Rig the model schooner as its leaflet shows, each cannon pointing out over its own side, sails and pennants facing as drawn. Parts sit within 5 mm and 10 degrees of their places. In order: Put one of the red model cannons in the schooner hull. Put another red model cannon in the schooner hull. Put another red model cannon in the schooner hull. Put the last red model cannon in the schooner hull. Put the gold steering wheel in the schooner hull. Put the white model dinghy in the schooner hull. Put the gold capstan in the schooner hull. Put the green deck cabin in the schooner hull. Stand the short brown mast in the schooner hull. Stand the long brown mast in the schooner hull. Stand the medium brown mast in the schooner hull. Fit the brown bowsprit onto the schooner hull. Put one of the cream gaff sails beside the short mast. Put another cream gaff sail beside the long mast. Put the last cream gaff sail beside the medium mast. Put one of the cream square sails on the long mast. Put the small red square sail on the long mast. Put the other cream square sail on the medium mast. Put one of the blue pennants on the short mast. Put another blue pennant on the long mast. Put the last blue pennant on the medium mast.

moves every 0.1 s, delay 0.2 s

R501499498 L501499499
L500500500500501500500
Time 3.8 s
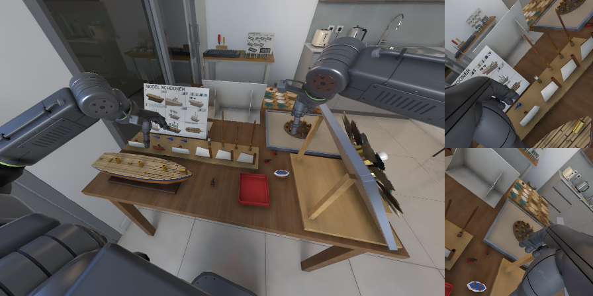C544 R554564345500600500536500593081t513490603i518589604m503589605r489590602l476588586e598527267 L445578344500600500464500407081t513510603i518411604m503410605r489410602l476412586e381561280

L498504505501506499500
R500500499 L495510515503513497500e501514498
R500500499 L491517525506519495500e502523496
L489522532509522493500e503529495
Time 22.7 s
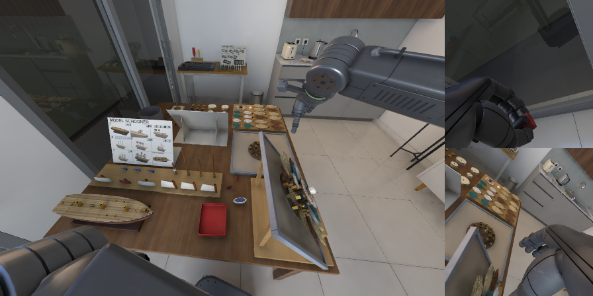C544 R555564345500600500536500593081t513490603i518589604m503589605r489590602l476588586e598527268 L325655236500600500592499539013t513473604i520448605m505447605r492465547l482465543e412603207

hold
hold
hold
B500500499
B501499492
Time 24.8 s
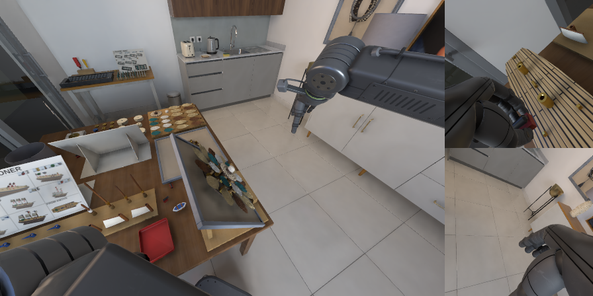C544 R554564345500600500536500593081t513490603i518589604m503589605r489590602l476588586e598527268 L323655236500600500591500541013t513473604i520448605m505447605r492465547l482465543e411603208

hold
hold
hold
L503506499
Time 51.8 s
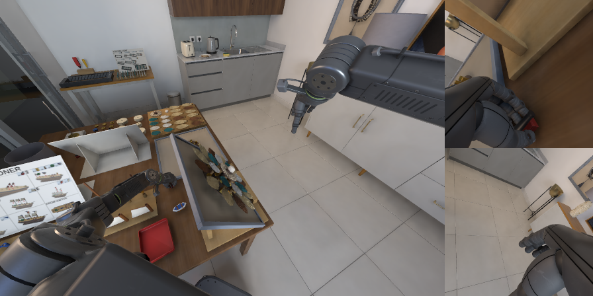C544 R554564345500600500536500593081t513490603i518589604m503589605r489590602l476588586e598527267 L424690368482598512421493439016t513477605i520448606m506448606r492467555l482467550e407605288

Lt501484496i499504498m499507498r500500497l500500498
L500499498t501484495i499506498m499508497
L500492498t501482494i499508497m500509496r500500498l501500498
L501485497m500510496r500500498l501500498
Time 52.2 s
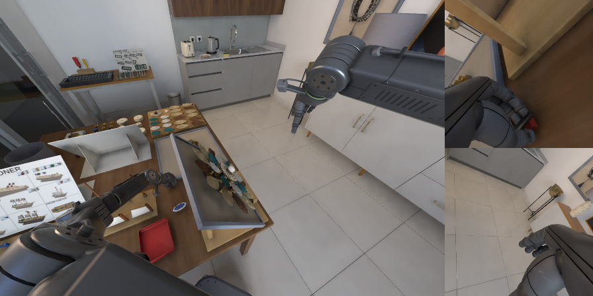C544 R554564345500600500536500593081t513490603i518589604m503589605r489590602l476588586e598527267 L424690367482598512421493439014t513475605i520449606m505449606r492466554l482467549e407605288

L503479492r500500498
L507477484r500500498l500500498
L514478471
L520480459500500500500r500500498l500500498
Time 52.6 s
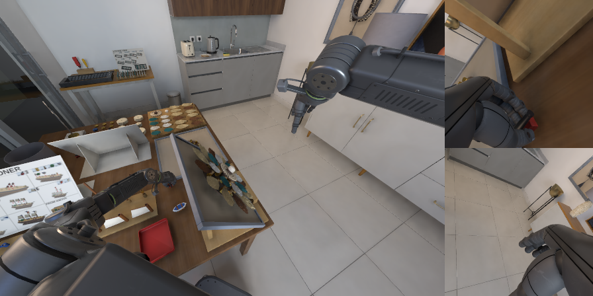C544 R554564345500600500536500593081t513490603i518589604m503589605r489590602l476588586e598527267 L425685366482598512421493439013t513475605i520449605m506449606r492466551l483467547e403602286

L525481450
L527482446
L527482446m499510495r499499498l500499499
L525483449
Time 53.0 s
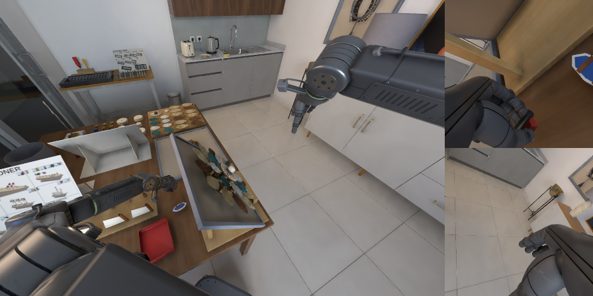C544 R554564345500600500536500593081t513490603i518589604m503589605r489590602l476588586e598527267 L431679353481597512422492438013t513475605i520449605m506449606r492467549l482467544e393594280

L521485458
L516488468
L510493481
Lr500499499l500499499
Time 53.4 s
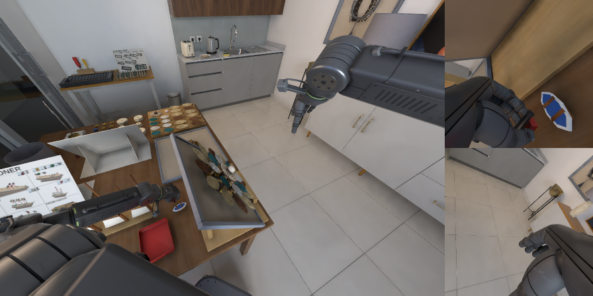C544 R554564345500600500536500593081t513490603i518589604m503589605r489590602l476588586e598527267 L439673337481597512421493439013t513475605i520449605m506450606r491466548l482466544e387590271

L502498496
L500499498
Le501503498
hold
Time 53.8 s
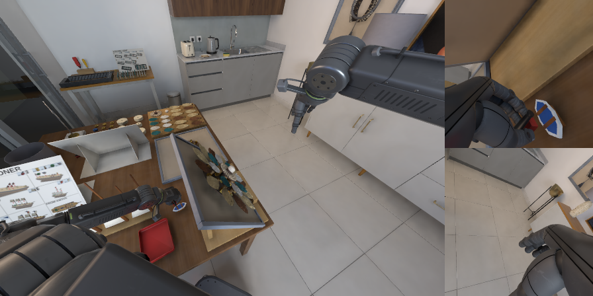C544 R554564345500600500536500593081t513490603i518589604m503589605r489590602l476588586e598527267 L441672334482598512421493439013t513475605i520449605m506450606r491465547l482465543e386590268

hold
hold
hold
B499500503
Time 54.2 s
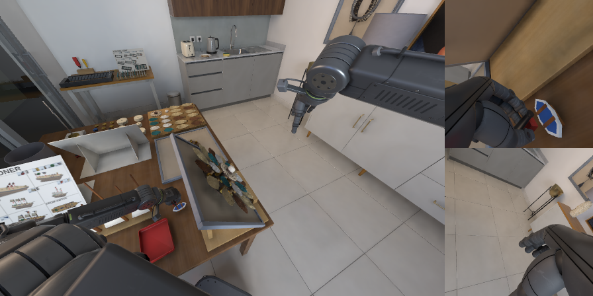C544 R554563345500600500536500593081t513490603i518589604m503589605r489590602l476588586e598527267 L440672334482598512421493439013t513475605i520449605m506450606r491465547l482465543e386591267

B496501514
B492502528
B488503542
B485504553
B483504562
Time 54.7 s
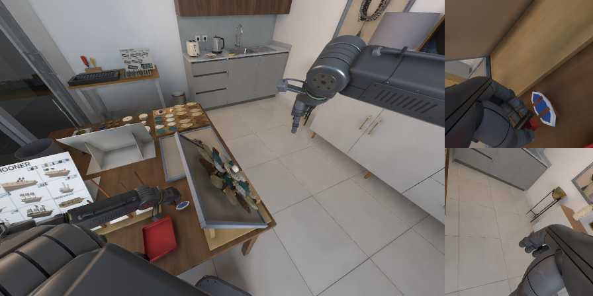C544 R554564345500600500536500593081t513490603i518589604m503589605r489590602l476588586e597527266 L440672333481598512421492439013t513475605i520449605m506450606r491465547l482465543e385591266

B481504569
B480504572
B480504571
B481504567
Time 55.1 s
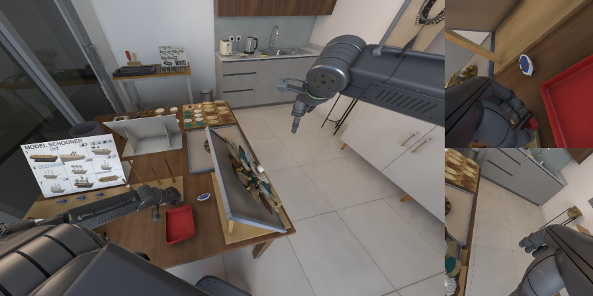C544 R554563345500600500536500593081t513490603i518589604m503589605r489590602l476588586e598527267 L440672333482598512421493439013t513475605i520449605m506450606r491465547l482465543e386590267

B483504560
B486503551
B489503539
B493502524
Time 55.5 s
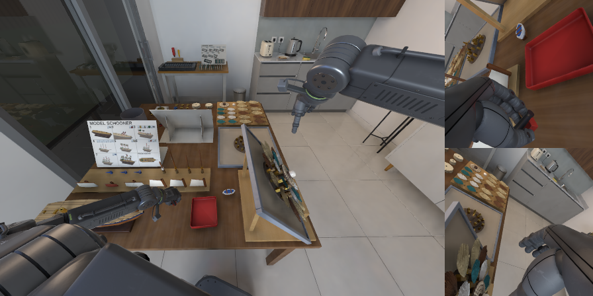C544 R555563345500600500536500593081t513490603i518589604m503589605r489590602l476588586e599527267 L441672334482598512421493439013t513475605i520449605m506450606r491465547l482465543e386591267

B497501510
hold
hold
hold
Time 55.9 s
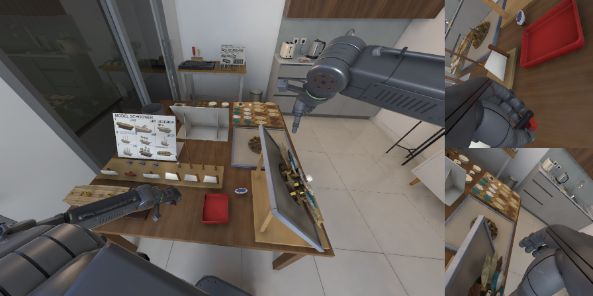C544 R555563345500600500536500593081t513490603i518589604m503589605r489590602l476588586e599527268 L441672334482598512421493439013t513475605i520449605m506450606r491465547l482465543e387591268

hold
hold
hold
hold
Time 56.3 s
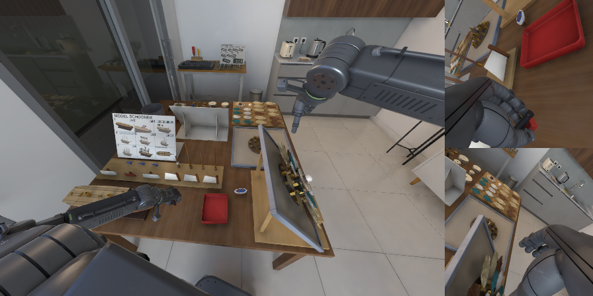C544 R554564345500600500536500593081t513490603i518589604m503589605r489590602l476588586e598527267 L440672334482598512421493439013t513475605i520449605m506450606r491465547l482465543e386591267

hold
L497487499500501500500
L492475498500502500500
L488460498500504500500
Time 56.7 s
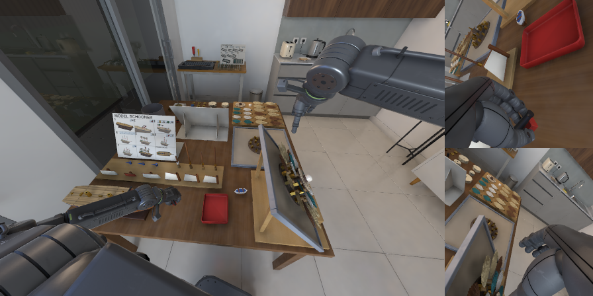C544 R554564345500600500536500593081t513490603i518589604m503589605r489590602l476588586e598527267 L440672334482598512421493439013t513475605i520449605m506450606r491465547l482465543e386591267

L487452497500505500500e482439516
L489447497500506500500e485445506
L490447497500506500500e489468487
L488446497500506500500t502482494i499506498m499510495r500499500e491490468
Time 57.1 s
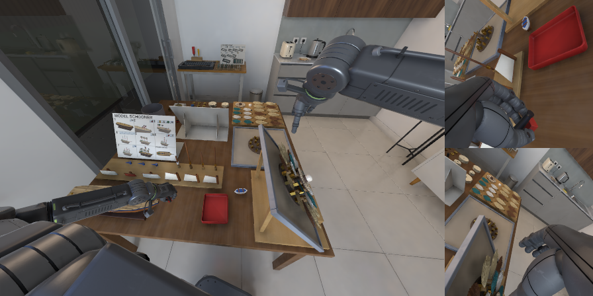C544 R554563345500600500536500593081t513490603i518589604m503589605r489590602l476588586e598527267 L436661334482598513419493441013t513475605i520449605m506450606r491465547l482465543e381577270

L482441496500506500500e495509455
L478436496500506501500e499519453
R500499498 L476433495500507501500e504526459
L475433495500508500500e509531471
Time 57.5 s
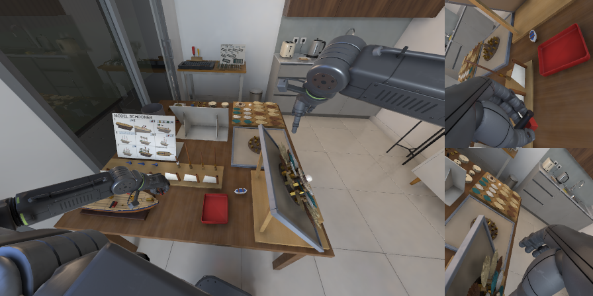C544 R554564345500600500536500593081t513490603i518589604m503589605r489590602l476588586e598527267 L433645333483598514416493446013t513475605i520449605m506450605r492464547l482465543e377570261

L474434495499509500500e508526484
L472437495499509500500e504512494
L469441494499510500500e499497500
L466447494500511500500e497491503
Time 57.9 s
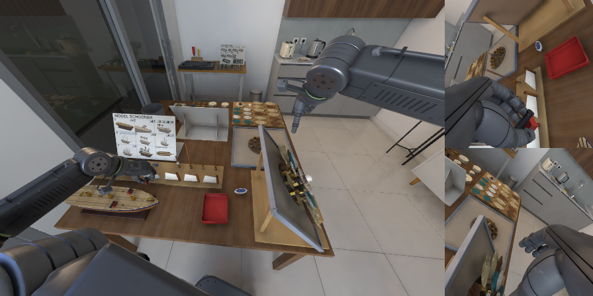C544 R554563345500600500536500593081t513490603i518589604m503589605r489590602l476588586e598527267 L424620332484597516411493454013t514475605i520449605m506450605r492464547l482465543e379580250

L464460493500512500500e495486500
L464476494500512500500e494482498
L465494494500512500500e495482496
L465509495500512501500e496484495
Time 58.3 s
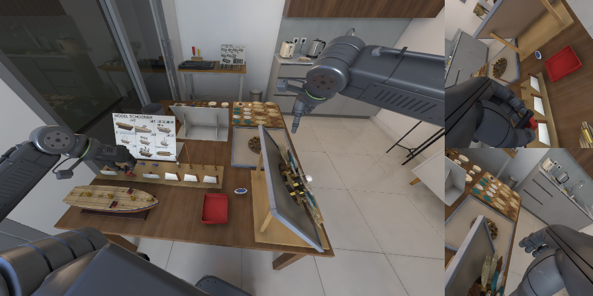C544 R554564345500600500536500593081t513490603i518589604m503589605r489590602l476588586e598527267 L413602331487598518406493466013t514475605i520449605m506450605r492464547l482465543e379578249

L465527495500512501500t500482494e498491496
L465543495500513501500
L468554495500512501500
L472560495500511500500
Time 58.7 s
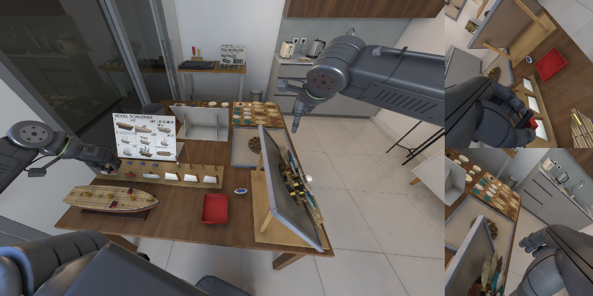C544 R554564345500600500536500593081t513490603i518589604m503589605r489590602l476588586e598527267 L401604330489598519402493480013t514475605i520449605m506450605r492464547l482465543e377573247

L477563496500510501500e502508508
L479564496500510501500e502507512
L481565496500509501500e502507517
L482565497500508501500e504511521
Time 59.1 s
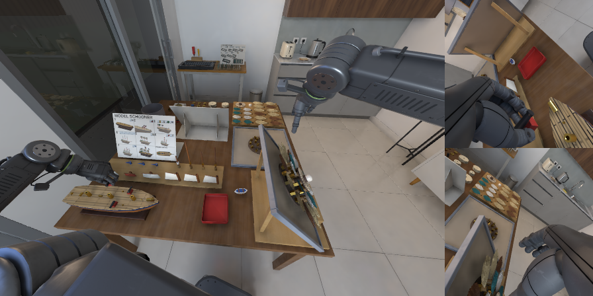C544 R555563345500600500536500593081t513490603i518589604m503589605r489590602l476588586e599527267 L391624329493598520400494494013t514475605i520449605m506450605r492464547l482465543e378576248

L485564498501507501500e505514525
L488561498501506501500
L492550498501505501500
L495537498
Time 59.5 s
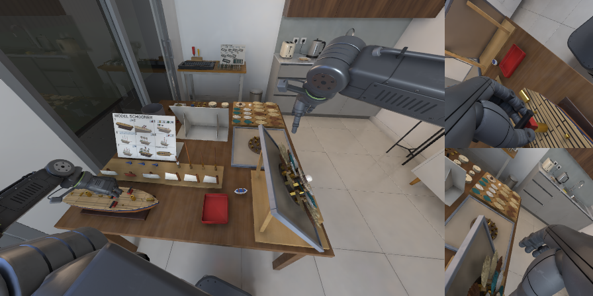C544 R555564345500600500536500593081t513490603i518589604m503589605r489590602l476588586e599527267 L385647328495598521400494504013t514475605i520449605m506450605r492464547l482465543e379579255

L498521498500502501500
Lt499482494
hold
hold
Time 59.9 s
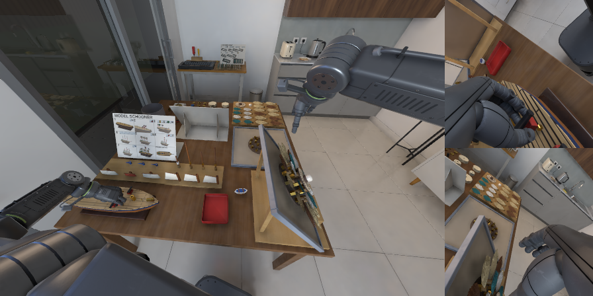C544 R555563345500600500536500593081t513490603i518589604m503589605r489590602l476588586e599527267 L382662328495598521401493509013t514475605i520449605m506450605r492464547l482465543e382585260

hold
hold
L500500499501501500500e499497503
L500501498e498495505
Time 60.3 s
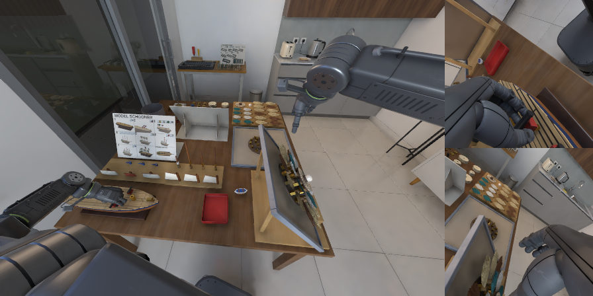C544 R555563345500600500536500593081t513490603i518589604m503589605r489590602l476588586e599527267 L382662328495598521401493509013t513475605i520449605m506450605r492464547l482465543e382585261

L500501498501502499500e499495505
L501501499501502499500e500497505
L501501499501502500500
L501501498501502500500
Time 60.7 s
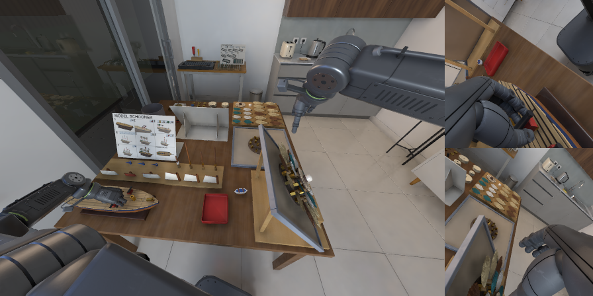C544 R555563345500600500536500593081t513490603i518589604m503589605r489590602l476588586e599527267 L382663328496597522401493510013t513475605i520449605m506450605r492464547l482465543e382584262

L500501498501502500500
L500501498501502500500
L500501498501502500500
L501502498501502500500
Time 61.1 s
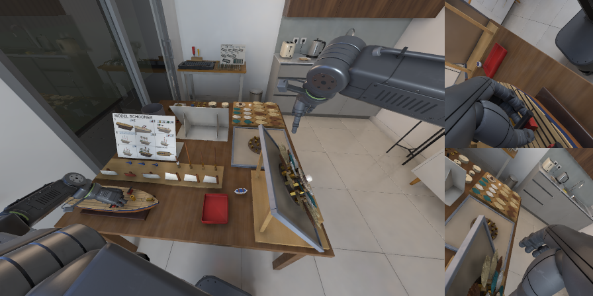C544 R555564345500600500536500593081t513490603i518589604m503589605r489590602l476588586e599527267 L382664328497597523401494513013t513475605i520449605m506450605r492464547l482465543e382584262

L501503499501502500500
L501504499
L500504498
L500504498
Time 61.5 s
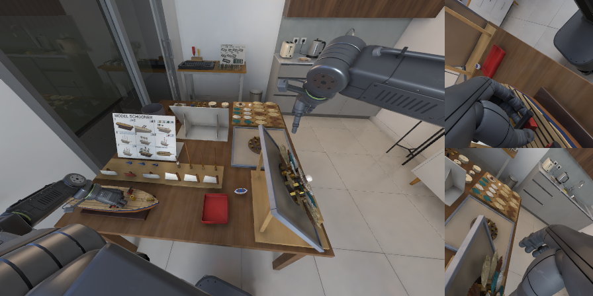C544 R555564345500600500536500593081t513490603i518589604m503589605r489590602l476588586e599527267 L382665328497597524401494515013t513475605i520449605m506450605r492464547l482465543e382585263

L501504499
L501505499t502482494
L500504499
L500503499
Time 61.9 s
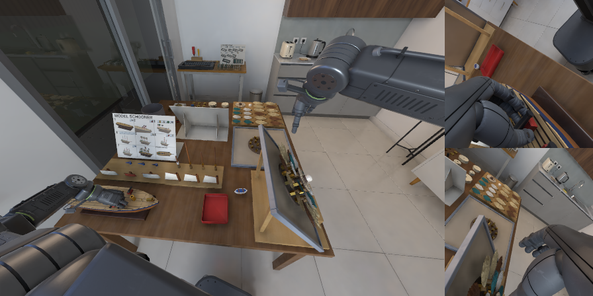C544 R555564345500600500536500593081t513490603i518589604m503589605r489590602l476588586e598527267 L382667328497597524401494515013t512475605i520449605m506450605r492464547l482465543e383586264

L500499499
hold
hold
hold
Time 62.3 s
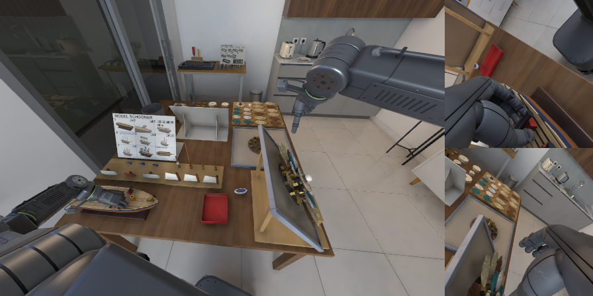C544 R554564345500600500536500593081t513490603i518589604m503589605r489590602l476588586e598527267 L382667328497597524401494515013t513475605i520449605m506450605r492464547l482465543e383587264

L501499498
hold
R503501495501500500500 Lt500489497i499504499m500506498
R510505488502500499500e510496488 Lt500498500i500501500m500501500
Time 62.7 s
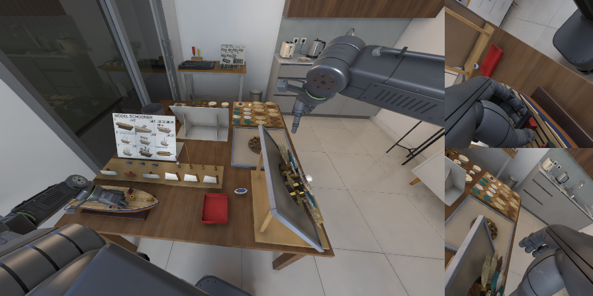C544 R555564345500600500536500593081t513490603i518589604m503589605r489590602l476588586e598527267 L382667328497597524401493515013t513475605i520449605m506450605r492464547l482465543e383586264

R520510479504500498500e518491477 Lt500501500i500499500m500499500
R531515469507500498500e526485462 Lt500501500i500498500m500498500
R538519461508500498500e531487453 L500495498t500501500i500497500m500498500
R543521456508500497500e535498448 L501485499t500502500i500497500m500497500
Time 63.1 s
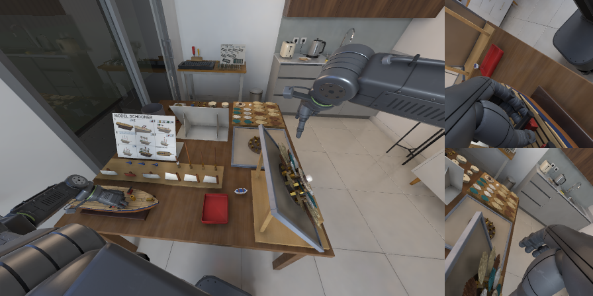C544 R559566341502600503536497593081t513490603i518589604m503589605r489590602l476588586e602526263 L382667328497597524401494515016t513477605i520448605m506448606r492464547l482465543e383586263

R546521455508500497500e537511445 L502475500t500504499i500495500m500495499r500500501l500501502
R548520455509500497500e536522443 L505468504500498499500t500502499r500501503l500501503
R549519456509500497500e534529439 L511466509500495498500m500497500r500503504l500502505
R548520456509500497500e530536435 L519468516500491497500r500501505l500500503
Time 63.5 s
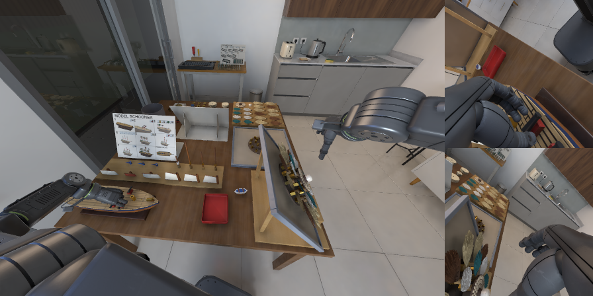C544 R573573328505599514535485592081t513490603i518589604m503589605r489590602l476588586e613524246 L382662328497597524401493515023t513480605i520444605m506444605r492464548l482465544e382584263

R548522456508500497500e524542432 L529472522500488496500l500500502
R546524457508500497500 L541478527500484494500r500500503l501500501
R542523460508500497500 L551483528500481493500l500500501
R534518467506500497500 L559489525500479492500r500500502l500500501
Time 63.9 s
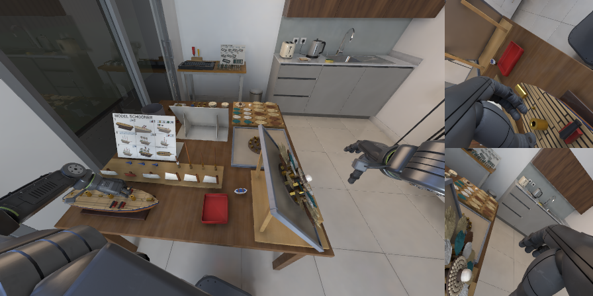C544 R590580313509597525534474590081t513490603i518589604m503590605r489590602l476588586e624536224 L389652334498597524400497504025t513480604i520442605m506442605r492466553l481466548e380579261

R524512475504500498500 L563494518500478492500l500500501e500500502
R513506486 L566499509500478492500e499497500
R506503494501500499500 L565503499500478492500e498494499
L562504488500479492500e498495495
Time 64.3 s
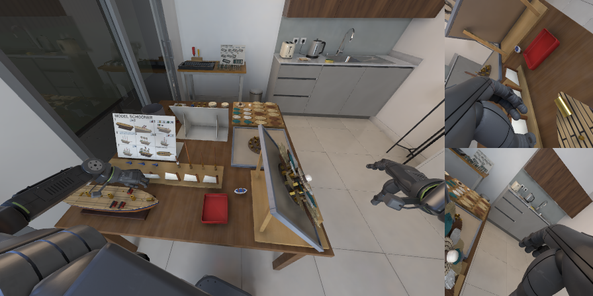C544 R601586303511594532533466588081t513490603i518589604m503590605r489590602l476588586e626549204 L409648343500597523402504480025t513480604i520442605m506442605r492466555l482466549e379579263

L557503480500479492500e498500488
L548500473500479492500e500509477
L538497469500479491500e503518465
L526493469501479491500
